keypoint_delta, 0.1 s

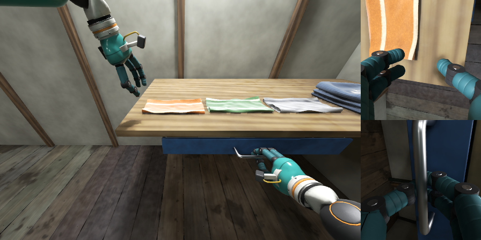R 267 325 287, -1 37 93, 0 -93 37, 0, tips 0 -4 143, 12 1 144, -12 1 144. L -140 118 397, 24 94 26, -1 27 -96, 39, tips 0 29 146, 12 -28 147, -12 -28 147. Base. Head 0 32. Camera 1067, 0 53 85, 100 0 0

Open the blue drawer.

R500498484500500501500500501t500519488i500486492m500486492 L500500499t500500500i500500500m500500500 B500500500 E500500
